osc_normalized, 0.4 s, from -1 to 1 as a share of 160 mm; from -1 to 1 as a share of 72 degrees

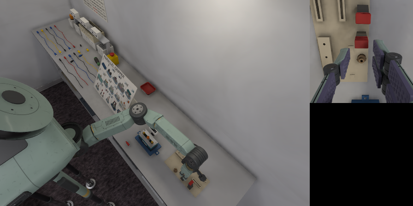R 537 -500 124, 0 0 -100, -99 12 0, 34. Base. Camera 215 -531 1094, 45 39 -81, 68 -73 3

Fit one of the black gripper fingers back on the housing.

[-0.001, 0.002, -0.041, 0.000, 0.000, 0.000, 0.44, 0.000, 0.000, 0.000]
